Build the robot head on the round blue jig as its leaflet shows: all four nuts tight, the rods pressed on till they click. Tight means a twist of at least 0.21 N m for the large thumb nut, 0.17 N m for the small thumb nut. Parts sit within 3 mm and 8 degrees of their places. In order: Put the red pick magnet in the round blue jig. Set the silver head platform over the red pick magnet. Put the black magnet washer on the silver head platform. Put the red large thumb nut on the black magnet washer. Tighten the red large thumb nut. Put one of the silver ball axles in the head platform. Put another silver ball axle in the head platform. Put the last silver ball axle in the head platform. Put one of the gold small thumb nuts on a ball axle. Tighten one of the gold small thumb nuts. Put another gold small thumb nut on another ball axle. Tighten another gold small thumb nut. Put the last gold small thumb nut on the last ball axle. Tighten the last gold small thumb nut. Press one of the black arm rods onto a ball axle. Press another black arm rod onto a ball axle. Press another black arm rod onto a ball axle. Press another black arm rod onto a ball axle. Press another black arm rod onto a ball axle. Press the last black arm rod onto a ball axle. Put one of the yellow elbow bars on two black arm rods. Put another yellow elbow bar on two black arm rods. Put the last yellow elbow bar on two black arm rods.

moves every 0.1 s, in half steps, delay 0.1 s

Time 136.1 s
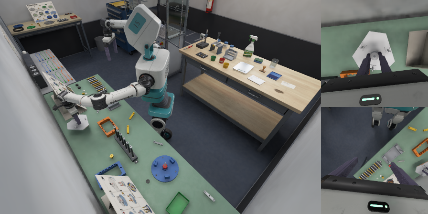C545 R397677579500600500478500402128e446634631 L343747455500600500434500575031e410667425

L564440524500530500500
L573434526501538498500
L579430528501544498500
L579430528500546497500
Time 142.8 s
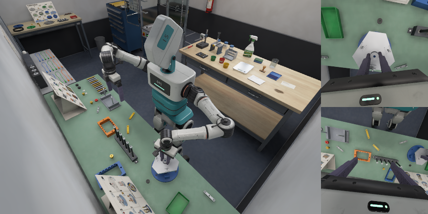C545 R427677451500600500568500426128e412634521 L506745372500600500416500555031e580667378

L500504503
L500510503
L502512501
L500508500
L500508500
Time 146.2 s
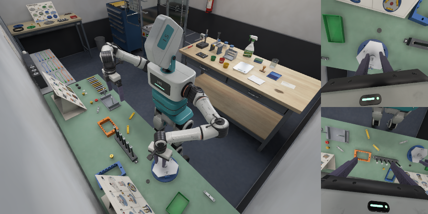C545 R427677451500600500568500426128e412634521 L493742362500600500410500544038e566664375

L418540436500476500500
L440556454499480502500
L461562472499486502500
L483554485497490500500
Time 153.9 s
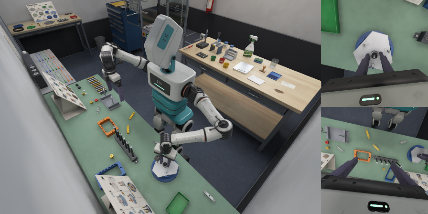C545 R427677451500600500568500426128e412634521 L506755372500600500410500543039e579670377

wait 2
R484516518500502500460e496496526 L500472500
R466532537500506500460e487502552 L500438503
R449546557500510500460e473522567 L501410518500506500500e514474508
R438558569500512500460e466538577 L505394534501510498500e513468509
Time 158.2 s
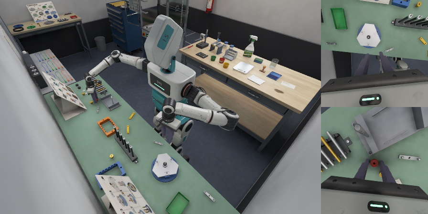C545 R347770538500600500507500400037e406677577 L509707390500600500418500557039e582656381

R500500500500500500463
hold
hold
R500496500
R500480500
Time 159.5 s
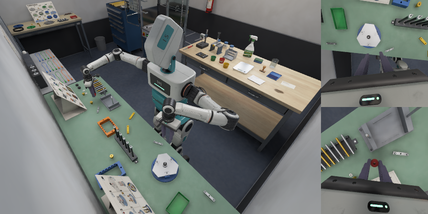C545 R347752538500600500507500400029e408674581 L509707390500600500418500557039e582656381

hold
R504498495500498500500
R518496479500492500500
R538494458500486500500
R559490436500476500500
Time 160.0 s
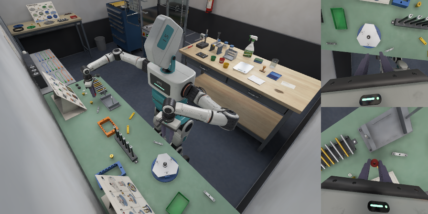C545 R350752534500600500511500401029e408674581 L509707390500600500418500557039e582656381

R575490421498466499500
R582490414498460499500e495486489
R585490411500456497500
R586488409500452497500
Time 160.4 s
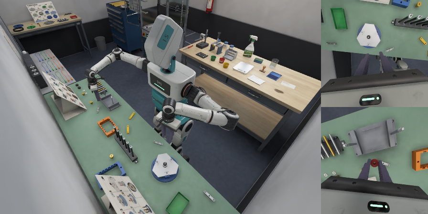C545 R366749517499600500537500407029e407671579 L509707390500600500418500557039e582656381

R586490409501450498500
R585490411500448500500
R585490411498446499500
R583490409498446499500e478476432
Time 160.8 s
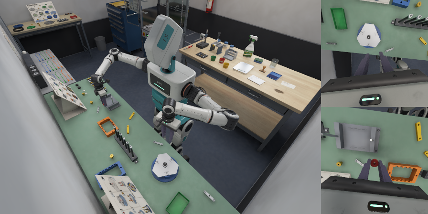C545 R385747497499600500569501428029e402669568 L509707390500600500418500557039e582656381

R583490409500446497500
R583488409498446499500
R585490411498446499500
R585490411498448499500
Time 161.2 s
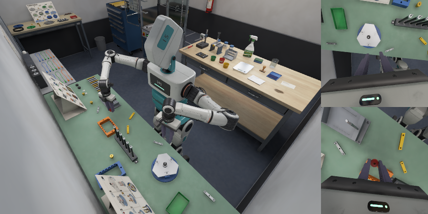C545 R403745477499600500593501462029e398664549 L509707390500600500418500557039e582656381

R585490411498450499500e500482394
R584488408498452499500 L500500500
R583488409498456499500
R577490418500462500500
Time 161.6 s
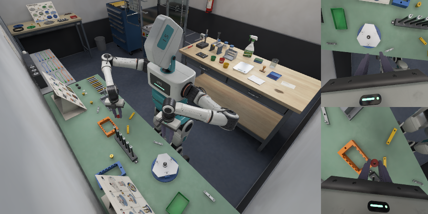C545 R422742458500600500600500499029e400661525 L509707390500600500418500557039e582656381

R567492428498470499500
R554494443498478499500
R538494458497486500500
R521498478497492500500
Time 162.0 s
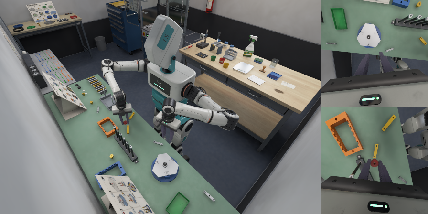C545 R436741443500600500598500520029e405661509 L509707390500600500418500557039e582656381

hold
R500500500
hold
hold
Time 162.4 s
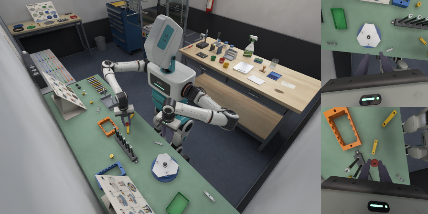C545 R437740441500600499597500522029e405662509 L509707390500600500418500557039e582656381

B500500506
B501500517
B502500530
R502500497 B502500541
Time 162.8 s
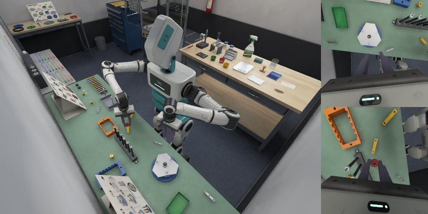C545 R440740437500600499596500527029e404662503 L514707389500600500415500553039e587656384

L503500500 B503500551
B504500560
B504500567
B504501572
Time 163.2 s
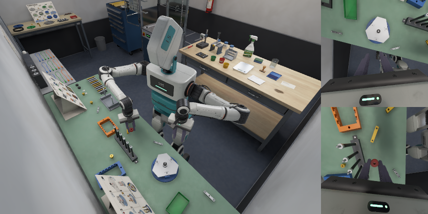C545 R451740424500600499591500541029e406662480 L531707388500600500408500540039e607656396

B504501575
B505500576
B505500575
L500500500 B504500573
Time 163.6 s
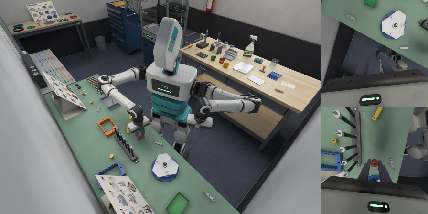C545 R472740406500600500578500563029e413662452 L559707392500600500401500515039e628656416

B504500568
B504500561
B503501552
B502501542
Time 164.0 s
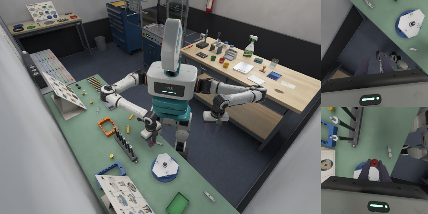C545 R489740398500600500566500575029e424662431 L577707398499600500400499498039e642656436

B502500532
L497500500 B502499520
R497500500 B501500508
L497500498
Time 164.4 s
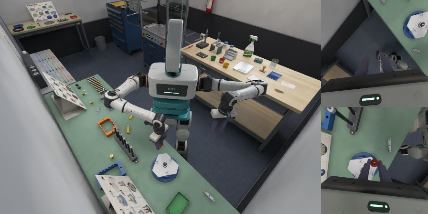C545 R497740394500600499559500581029e429662424 L585707402499600500401499489039e646656444

hold
R500500500
hold
hold
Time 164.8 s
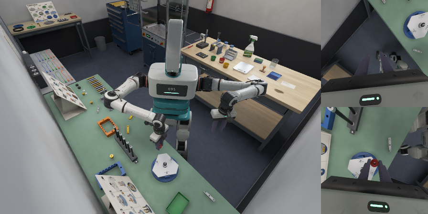C545 R497740394500600499559500581029e428662424 L585707402500600500401500489039e646656443

hold
R508502479500506500500
R518504454500512500500
R527508436500518500500
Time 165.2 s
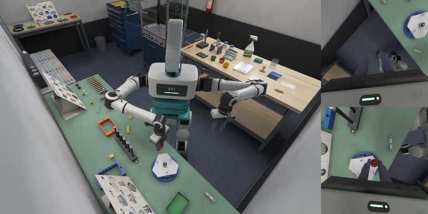C545 R499741390500600500563500578029e432663422 L585707402500600500401500489039e646656443

R531512426500522500500
R529516430500522500500
R523518440497518500500
R515520459497512500500
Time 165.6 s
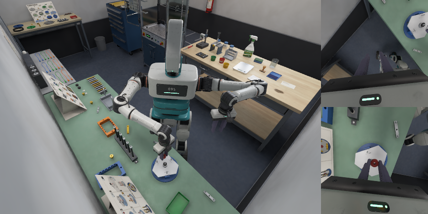C545 R505744375500600501574499567029e444667418 L585707402500600500401500489039e646656443

R509520477497508500500
R505514489
hold
hold
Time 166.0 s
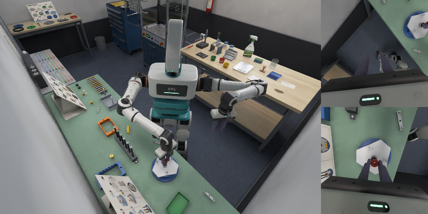C545 R506747372500600500576500565029e447669417 L585707402500600500401500489039e646656443

hold
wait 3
R497508500
R496516499
R497516498501500498500
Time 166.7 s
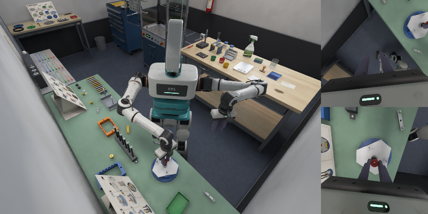C545 R506749372500600500576500565029e447669417 L585707402500600500401500489039e646656443

R498512499
R500512500
R500510500
R500510500
